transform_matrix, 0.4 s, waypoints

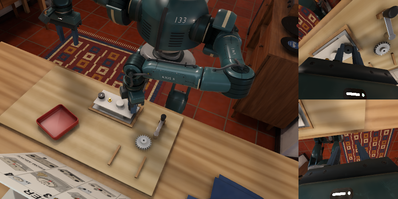R 293 -327 172, 0 0 -100, 11 -99 0, 50. L 400 11 63, -1 0 -100, 74 68 0, 25. Base. Camera 875 207 737, -62 -17 -77, -39 91 11
right matrix: 0.994 0.109 -0.001 0.293 0.109 -0.994 0.002 -0.327 -0.001 -0.002 -1.000 0.172; gripper: 0.050
left matrix: -0.676 0.737 -0.006 0.400 0.737 0.676 0.000 0.011 0.004 -0.004 -1.000 0.063; gripper: 0.025
base: 0.000 0.000 0.000

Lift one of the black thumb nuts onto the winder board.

right matrix: 0.994 0.109 -0.001 0.293 0.109 -0.994 0.002 -0.327 -0.001 -0.003 -1.000 0.172
left matrix: -0.998 -0.059 -0.002 0.401 -0.059 0.998 0.003 0.010 0.002 0.003 -1.000 0.065; gripper: 0.000
